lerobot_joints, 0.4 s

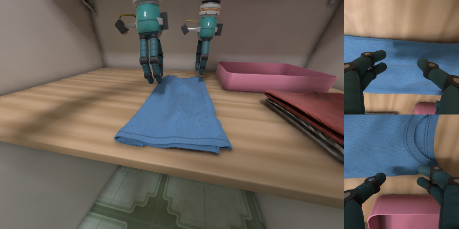R joints 88 74 -56 89 88 -90 67, 564 -325 860, 4 1 -100, 86 -52 3, 51, tips 0 -35 146, 12 34 146, -12 33 147. L joints 116 14 -74 60 -87 87 39, 513 -139 864, -5 -7 -100, 85 -52 0, 50, tips 0 34 145, 12 -33 147, -12 -33 147. Torso joints 397. Base. Head -24 32. Camera 179 -36 945, 78 -34 -53, -41 -91 0
{"right_j1.pos": 87.7, "right_j2.pos": 73.7, "right_j3.pos": -56.1, "right_j4.pos": 89.5, "right_j5.pos": 87.6, "right_j6.pos": -89.9, "right_j7.pos": 67.1, "right_grip.pos": 40, "right_thumb_x.pos": 0.0, "right_thumb_y.pos": -34.6, "right_thumb_z.pos": 145.7, "right_index_x.pos": 11.5, "right_index_y.pos": 33.6, "right_index_z.pos": 146.5, "right_middle_x.pos": -11.5, "right_middle_y.pos": 33.2, "right_middle_z.pos": 146.5, "left_j1.pos": 115.9, "left_j2.pos": 14.4, "left_j3.pos": -73.9, "left_j4.pos": 60.2, "left_j5.pos": -87.0, "left_j6.pos": 87.0, "left_j7.pos": 38.9, "left_grip.pos": 40, "left_thumb_x.pos": 0.0, "left_thumb_y.pos": 34.4, "left_thumb_z.pos": 145.3, "left_index_x.pos": 11.5, "left_index_y.pos": -32.7, "left_index_z.pos": 146.6, "left_middle_x.pos": -11.5, "left_middle_y.pos": -32.5, "left_middle_z.pos": 146.8, "t1.pos": 397.0, "forward.pos": 0.0, "left.pos": 0.0, "turn_left.pos": 0.0, "pan.pos": -23.9, "tilt.pos": 31.9}

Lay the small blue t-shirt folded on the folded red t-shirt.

{"right_j1.pos": 84.3, "right_j2.pos": 78.6, "right_j3.pos": -53.7, "right_j4.pos": 102.8, "right_j5.pos": 90.0, "right_j6.pos": -88.1, "right_j7.pos": 75.5, "right_grip.pos": 40, "right_thumb_x.pos": 0.0, "right_thumb_y.pos": -34.6, "right_thumb_z.pos": 145.7, "right_index_x.pos": 11.5, "right_index_y.pos": 33.2, "right_index_z.pos": 146.4, "right_middle_x.pos": -11.5, "right_middle_y.pos": 33.6, "right_middle_z.pos": 146.5, "left_j1.pos": 115.9, "left_j2.pos": 14.4, "left_j3.pos": -73.9, "left_j4.pos": 60.2, "left_j5.pos": -87.0, "left_j6.pos": 87.0, "left_j7.pos": 38.9, "left_grip.pos": 40, "left_thumb_x.pos": 0.0, "left_thumb_y.pos": 34.5, "left_thumb_z.pos": 145.2, "left_index_x.pos": 11.5, "left_index_y.pos": -32.9, "left_index_z.pos": 146.8, "left_middle_x.pos": -11.5, "left_middle_y.pos": -32.7, "left_middle_z.pos": 146.7, "t1.pos": 397.0, "forward.pos": 0.0, "left.pos": 0.1, "turn_left.pos": 0.0, "pan.pos": -23.8, "tilt.pos": 31.9}
